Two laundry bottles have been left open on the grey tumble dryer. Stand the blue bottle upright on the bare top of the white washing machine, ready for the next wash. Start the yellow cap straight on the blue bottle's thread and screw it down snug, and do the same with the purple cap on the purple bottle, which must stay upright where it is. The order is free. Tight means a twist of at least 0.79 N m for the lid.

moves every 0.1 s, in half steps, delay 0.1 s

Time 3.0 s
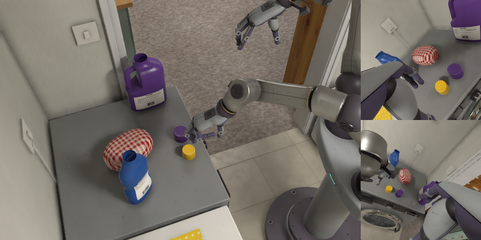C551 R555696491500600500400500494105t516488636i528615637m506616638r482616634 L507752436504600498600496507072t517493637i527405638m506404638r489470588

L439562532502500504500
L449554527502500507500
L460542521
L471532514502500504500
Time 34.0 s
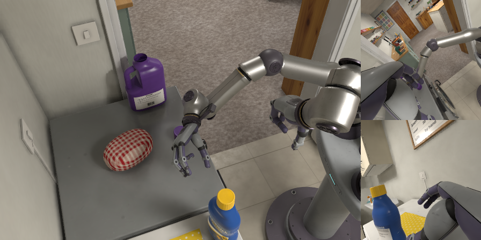C551 R500749404533549419426460445070t517508638i527595639m505595637r489530587 L558686391496600501528502404074t517494637i527404638m506404638r489470588

R500508530515504535500
R502508531515502535500
R502508531515502535500
R500508530516502533500
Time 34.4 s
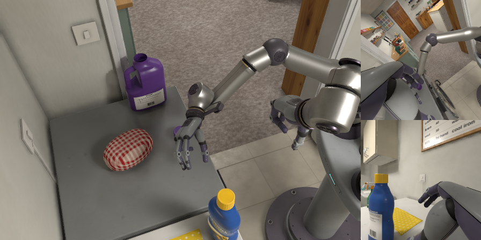C551 R500752411516563424436448443080t517503637i527600638m506599638r489531588 L558686391496600501528502404074t517494637i527404638m505404638r489470588

R500508530516502533500
R500508533516502533500
R500508533516502533500
R500510533516502533500
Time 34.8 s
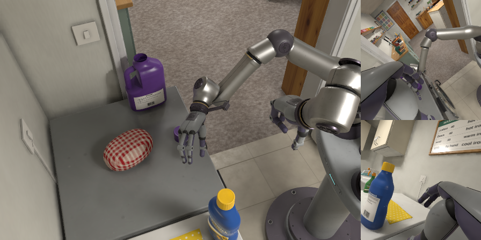C551 R499754418497573432450440437080t517503637i527600638m505599638r489531588 L558686391496600501528502404074t517494637i527404638m506404638r489470588

R499510531517502532500
R499508531519502533500
R499508531517502532500
R499508531517502532500
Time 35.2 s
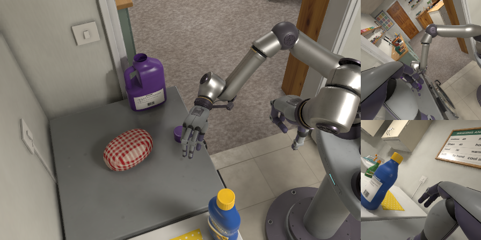C551 R498756426477578442464438430080t517503637i527600638m506599638r489531588 L558686391496600501528502404074t517494637i527404638m505404638r489470588

R499510531519500533500
R499510531520500531500
R498510533520500531500
R499510531520500531500
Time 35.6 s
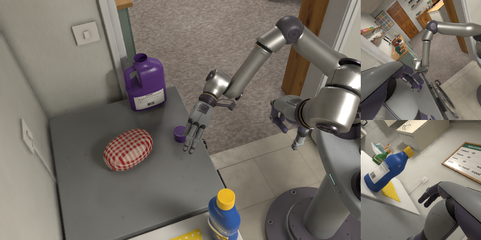C551 R497758432460578452477440423080t517503637i527600638m506599638r489531588 L558686391496600501528502404074t517494637i527404638m505404638r489470588

R498510533519502530500
R499510534520502531500
R498512533520500531500
R498512533520500531500
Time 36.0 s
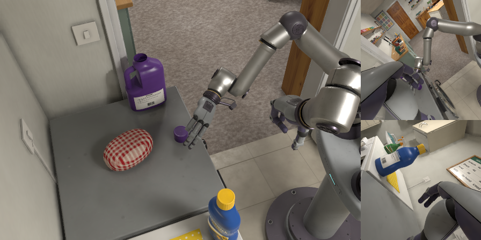C551 R496760441439571464491449414080t517503637i527600638m505599638r489531588 L558686391496600500528502404074t517494637i527404638m505404638r489470588

R496516534521502530500
R496516534521502530500
R498518533523500531500
R498518533523502531500
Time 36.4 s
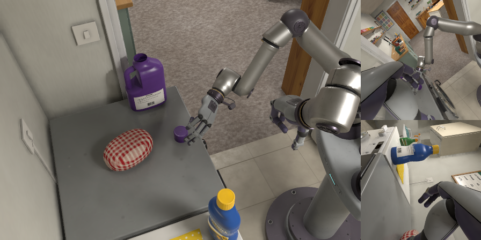C551 R494762448425561474500460408080t517503637i527600638m505599638r489531588 L558686391496600500528502404074t517494637i527404638m505404638r489470588

R496520531521502530500
R496522531523502528500
R496524531523502528500
R496524529521504530500
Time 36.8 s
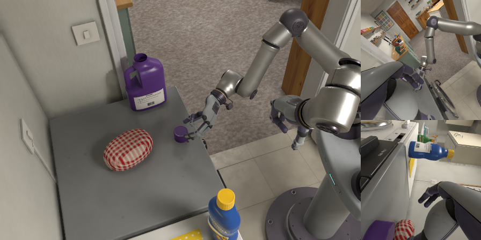C551 R493767457412544484507479402080t517503637i527600638m505599638r489531588 L558686391496600500528502404074t517494637i527404638m506404638r489470588

R497526527520504526500
R498522523517504520500
R498520517512502516500
R499514510511502512500
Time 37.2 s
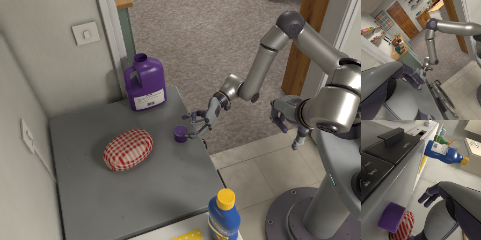C551 R492771463404527492507495400080t517503637i527600638m505599638r489531588 L558686391496600500528502404074t517494637i527404638m506404638r489470588

R499508507
hold
R499500501500500500500
hold
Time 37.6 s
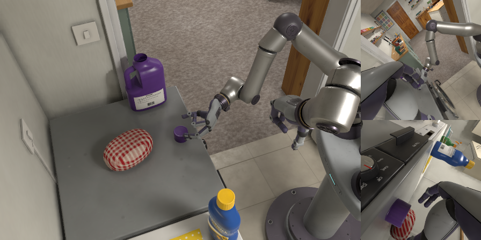C551 R492773465403522494506500400080t517503637i527600638m506599638r489531588 L558686391496600500528502404074t517494637i527404638m506404638r489470588

R500500500
R496508499
R493520499
R490530499
R489534498
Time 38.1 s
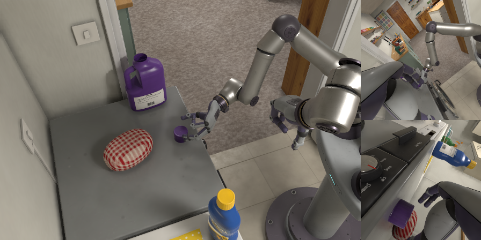C551 R491776464403523494506500400080t517503637i527600638m505599638r489531588 L558686391496600500528502404074t517494637i527404638m505404638r489470588

R489534498
R490528499
R493522499
R493516499
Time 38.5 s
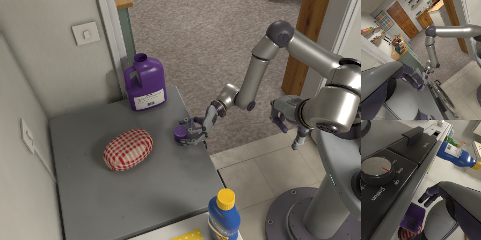C551 R489782464403523494506500400080t517503637i527600638m505599638r489531588 L558686391496600500528502404074t517494637i527404638m506404638r489470588

R496510499
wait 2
Li500499500
Lt514493501i501491499m500496501r500500501
Lt544470496i503472493m500481501r500495516
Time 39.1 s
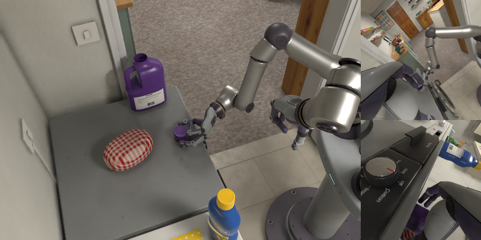C551 R488784464403522494506500400080t517503637i527600638m506599638r489531588 L558686391496600500528502404074t517494637i527404638m506404638r489470588

Lt559443479i505451479m500454494r497451545
Lt544423459i505455474m500444484r492405538
Lt502421450i504469476m500450473r489383497
Lm500477483
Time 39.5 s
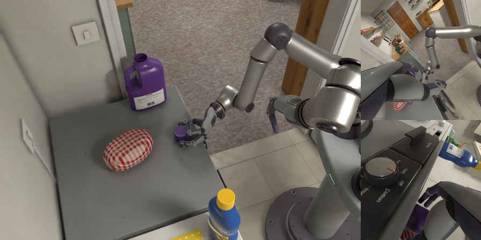C551 R488784464403522494506500400080t517503637i527600638m505599638r489531588 L558686391496600500528502404065t580439617i532356620m505359633r486422633

Lt481474482i501493493m500489489r497469481
Lt490492496m500495494r499491490
Rt500504500m500498500 Lt495498500m500496496r499495495
Rt500509500i500495499m500492500 Lm500498498
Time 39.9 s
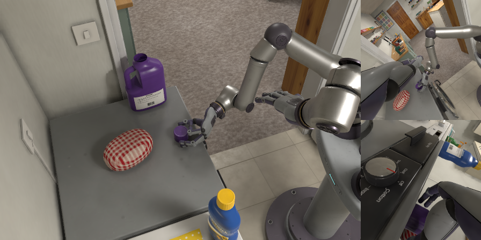C551 R488784464403522494506500400080t517503637i527600638m505599638r489531588 L558686391496600500528502404033t565387582i533342606m505333614r478345612

R503498500t500513500i499491499m500488500 Lt498499500r500498498
Rt500512500i499490499m500488500
R500500500t500511500i499488500m500488500 Lt500499499r500499499
Rt500504500i499488500
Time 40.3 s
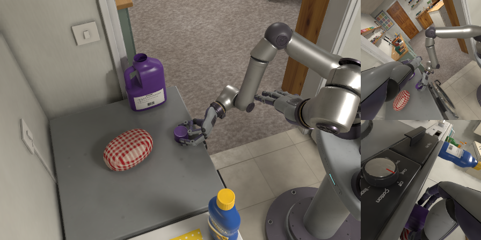C551 R488784464403522494506500400058t517515637i526592638m506588638r489531588 L558686391496600500528502404034t561386582i533341605m506330611r478339606

R500498500t500497500i499488500m500501500 L499500501t501500500
R500482500t501513498i500496500m500494498r500499498 L488512511503500500500r500501500
R499460501t503533493i499491498m500487495r500498495 L473524524504500498500t501500500
R495440512500498500500t504547486i499484496m500479493 L461538538507500498500
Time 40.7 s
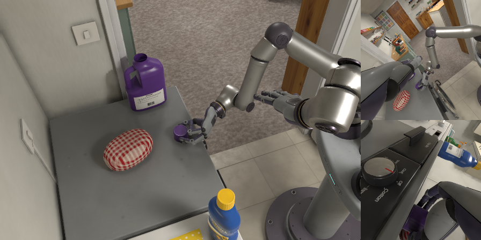C551 R488783464403523494506500400055t516513637i525583638m505585638r489531588 L558686391496600501528502404034t562386582i533341605m506330611r478339605

R493426523499498499500t503543487i499481496r500499495 L455550548508500500500t501500500
R489420536t503543486i498477495m500476492r500499495 L449558554508498500500t499500500
R486420546499500499500r500499495 L445562558510498501500r500500501
R484418550r500499495 L447564560511498502500t499500500
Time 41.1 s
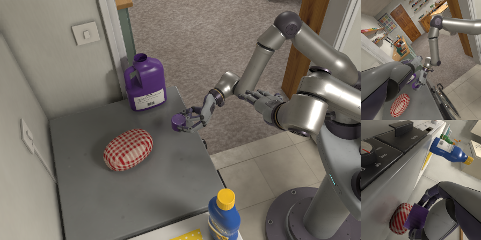C551 R486767469403523493507499400050t517518637i526585638m505585638r489529581 L547697402497600507528507404034t562386582i533341605m505330611r478340605

R486414552499502499500m500476492r500499495 L447568560511498502500
R486416552r500499495 L447568560511496502500
R486416552499502499500r500500495 L448568561513496504500
R486418549499504499500 L452568559513496504500
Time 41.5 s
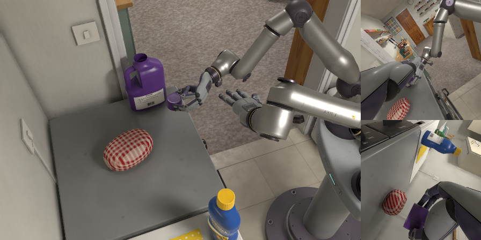C551 R483749480403524494506498400050t517518637i526585638m506585638r489528575 L536712416497599515530515406034t561386582i533341605m506330611r478340606

R484416550500506500500 L452572562512496505500
R484418550500506500500 L452572562512494505500
R485418553500506500500 L454572563512494505500
R483422552501508501500 L455570562510494504500
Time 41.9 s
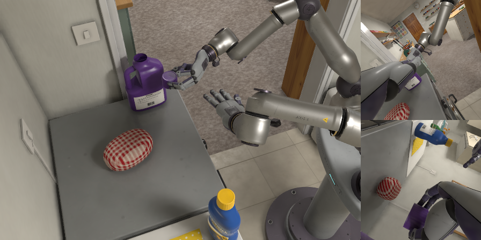C551 R480733489403525497503498400050t517518637i526585638m506585638r489528572 L527725428494597522532523408034t561386582i533341605m505330611r478340606

R478422555500510503500 L457572563510492504500
R466430556500510503500 L460572563510492507500
R456440558500512503500 L461572564510492507500
R441462551500510503500 L460576566510490507500
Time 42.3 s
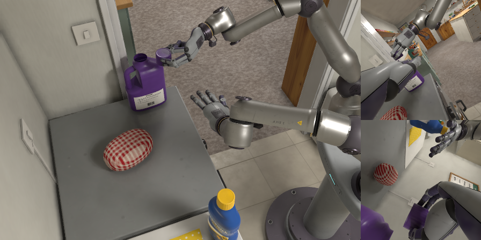C551 R475714503403524504496499400050t517518637i526585638m506585638r489528572 L516742443490595530537531413034t561386582i533341605m506330611r478340606

R430484536500506503500 L461574567509490505500r500500499
R426502523500504503500 L461576567509490505500
R437508511500502503500 L464574567507490507500
R453510504 L464574564507488507500
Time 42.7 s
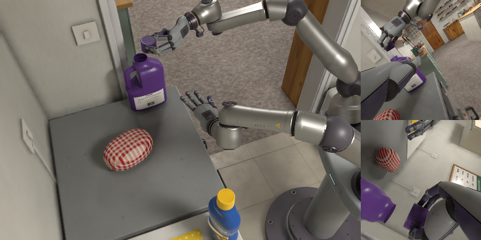C551 R461709512403523510490499401050t517518637i526585638m506584638r489528572 L507759458485592535542538418034t561386582i533341605m505330611r478340606

R469506505 L465572566507488507500
R485502502 L467570564507488507500r500500501
R494502500 L468570566507488507500
L473560557505488507500
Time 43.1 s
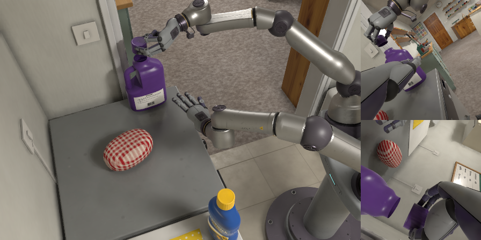C551 R453711513403522510490499401050t517518637i526585638m506584638r489528572 L499775472478590538547544424034t561386582i533341605m505330611r478340606

L478548545503490505500
L483532533504492504500
L490524523r500500499
L496510510501498501500
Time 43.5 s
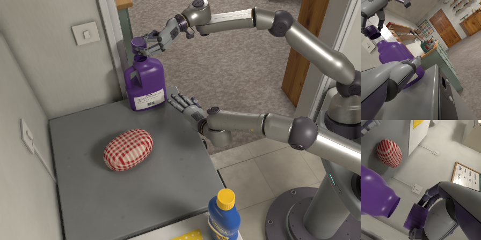C551 R453711513403522510490499401050t517518637i526585638m505584638r489528572 L494786483472588539552547429034t561386582i533341605m506330611r478340607

hold
Rt502543486r500500499
hold
R500500500501500499500 Lr500500501
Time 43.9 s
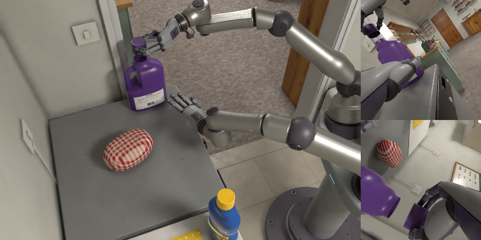C551 R453711513403522510490499401050t517518637i526585638m506585638r489528571 L494787484472588539552548430034t561386582i533341605m506330611r478340606

R497500500501500496500
R496502499501500493500
R496504499501500493500 L499500501
R497504500503500494500
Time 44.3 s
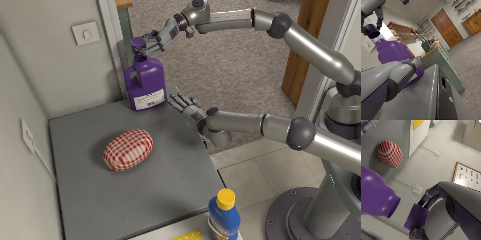C551 R453711513404525510490501401050t516518637i526585638m505585638r489528571 L494787484471588539552548430034t561386582i533341605m506330611r478340606

Lr500500499
R499500501
hold
hold
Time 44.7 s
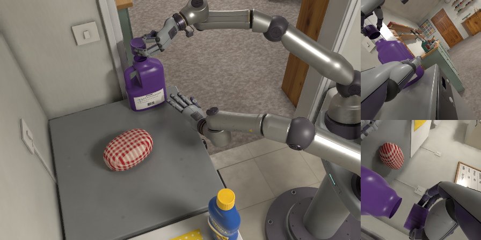C551 R453712513404527511490502401050t516518637i526585638m505585638r489528571 L494787484471588539552548430034t561386582i533341605m506330611r478340606

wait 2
R500502500
R500506500 Lr500500501
R500508500
R500510500
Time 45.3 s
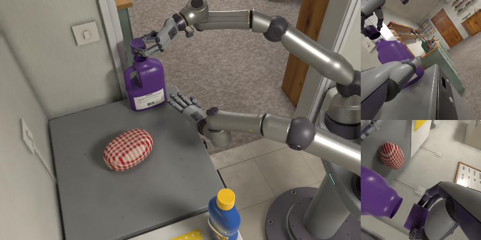C551 R452713513404527511490502401050t516518637i526585638m506585638r489528571 L494787484471588539552548430034t561386582i533341605m506330611r478340606

R501512501
R501512501
R500510500
R499512499 Lr500500499
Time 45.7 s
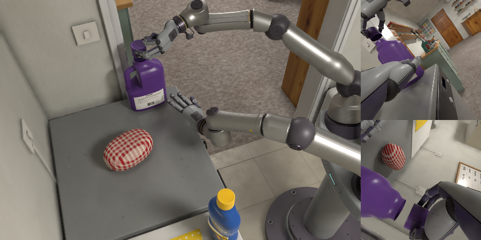C551 R453715513404527510490502401050t516518637i526585638m506585638r489528571 L494787484471588539552548430034t561386582i533341605m506330611r478340606

R500510500
R500512500
R500512500
R500512500
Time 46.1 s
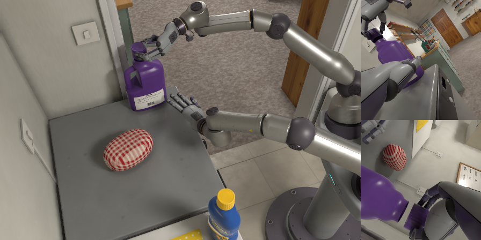C551 R453717513404527510490502401050t516518637i526585638m506585638r489528571 L494787484471588539552548430034t561386582i533341605m505330611r478340606

R500510500
R500512500
R500512500
R500510500
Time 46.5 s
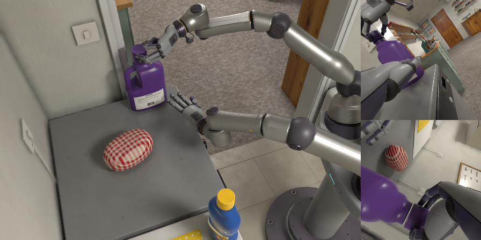C551 R453720513404527510490502401050t516518637i526584638m505585638r489528571 L494787484471588539552548430034t561386582i533341605m505330611r478340606

R500510500
R499510499
R499508499
R499508499
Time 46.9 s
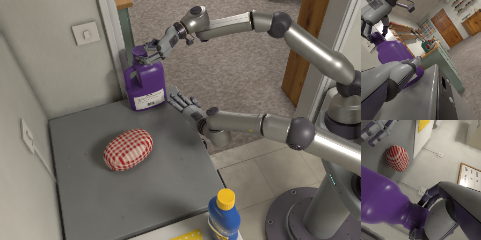C551 R453722513404527510490502401050t516518637i526585638m505584638r489528571 L494787484471588539552548430034t561386582i533341605m505330611r478340606

hold
hold
R497508497501506499500
R497510495501514499500
R498512493501522499500
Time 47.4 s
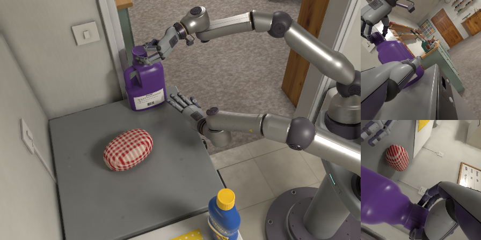C551 R453722513404527512488501401050t516518637i525584638m506584638r489528571 L494787484471588539552548430034t561386582i533341605m505330611r478340606

R498512493501526499500
R498512493501524499500
R498512493503522497500
R497510495503518497500t505543486
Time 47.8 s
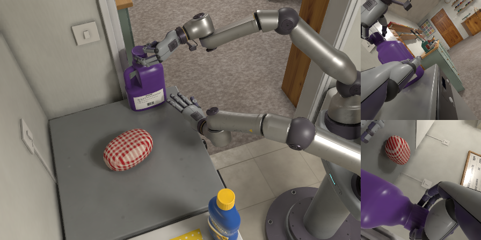C551 R452722513407526526473501404050t515518637i525584638m506584638r489528571 L494787484471588539552548430034t561386582i533341605m505330611r478340606

R498506496501512496500
R500506497
hold
R499508499501502499500
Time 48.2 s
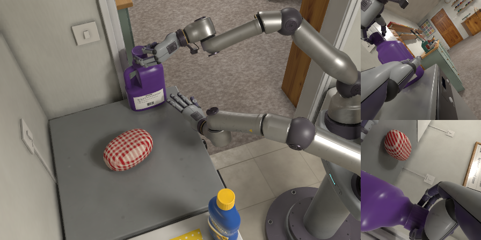C551 R452722512411527536463501407050t516518637i525584638m506584638r489528571 L494787484471588539552548430034t561386582i533341605m506330611r478340606

hold
hold
R500500500500500500500
hold
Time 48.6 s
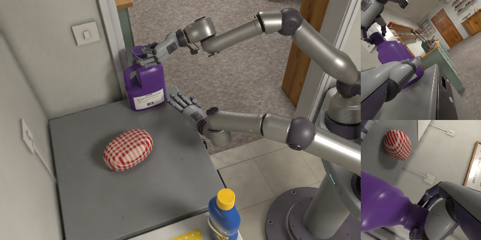C551 R452722512411527536463501407050t516518637i525584638m506584638r489528571 L494787484471588539552548430034t561386582i533341605m505330611r478340606

hold
hold
R500500500
hold
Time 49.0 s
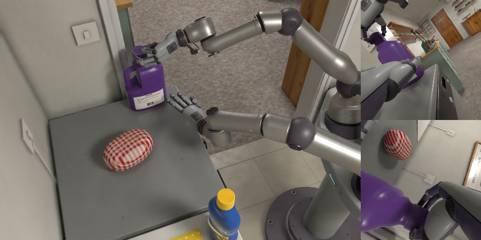C551 R452722512411527536463501407050t516518637i525584638m506584638r489528571 L494787484471588539552548430034t561386582i533341605m506330611r478340606

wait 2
Rt505541488i499479496m500478493
Rt502521496i499490498m500489497
Rt499500500i500501500m500501500
Rt500499500
Rt500499500i500501500m500502500
Rt500499500i500502500m500502500
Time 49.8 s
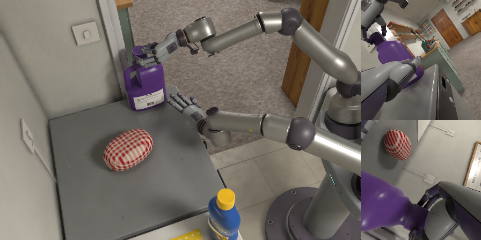C551 R452722512411527536463501407054t516515637i526586638m505586638r489528571 L494787484471588539552548430034t561386582i533341605m506330611r478340606

Rt500498500i500503500m500503500
Rt501491499i501509500m500508500r500500507
Rt501490500i501510500m500510500r500501511
Rt501494500i501506500m500506500r500501512
Rt500499500i500501500r500502510
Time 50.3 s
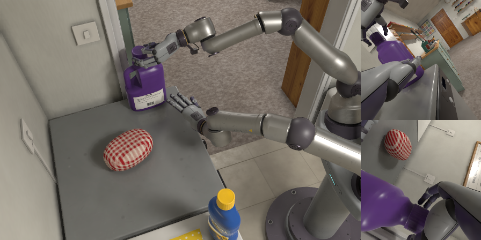C551 R452722513411527536463501407070t516508637i526595638m505594638r489528577 L494787484471588539552548430034t561386582i533341605m505330611r478340606

R500502500502496504500m500499500 L496500502
R500506500503490508500r500502504 L491500508
R500508503505484512500r500501502 L485502514
R500506503505480518500 L483502517
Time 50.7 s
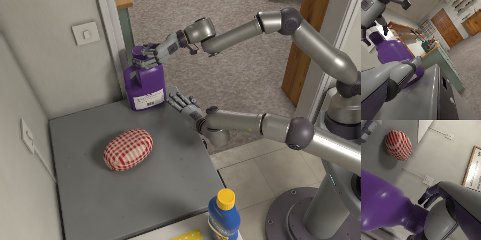C551 R452722512408523532467501406072t517507637i527596638m506596638r489530587 L492787485472588539552548430034t561386582i533341605m505330611r478340606

R500506503505474521500 L480504520
R499506504504472522500 L477504523500498503500
R499508507503472524500 L479504521
R500506506501472525500 L484502518
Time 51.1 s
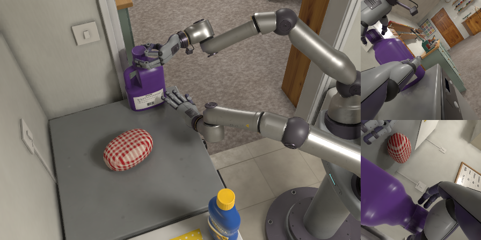C551 R452723512401507515485501401072t517507637i527596638m506596638r489531588 L488788490471587539552548430034t561386582i533341605m505330611r478340606

R497506506501474525500 L488502513
R497508506500476524500 L491502510
R499508504498478520500
R499506504498482517500 L497500503
